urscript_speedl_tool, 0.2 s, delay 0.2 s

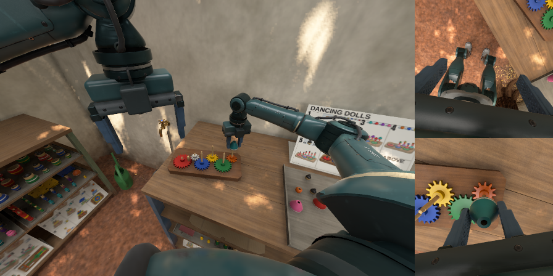R 122 424 484, 0 100 0, 98 0 18, 42. L -112 173 217, 0 100 0, 92 0 39, 110. Base. Camera 549, 0 62 78, 100 0 0

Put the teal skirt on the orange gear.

speedl(in_tool([0.000, 0.000, 0.012, 0.00, 0.00, 0.00]), a=5) # right
rq_move(175) # right
speedl(in_tool([0.000, 0.000, 0.000, 0.00, 0.00, 0.00]), a=5) # left
rq_move(0) # left
set_base([0.000, 0.000, 0.00])
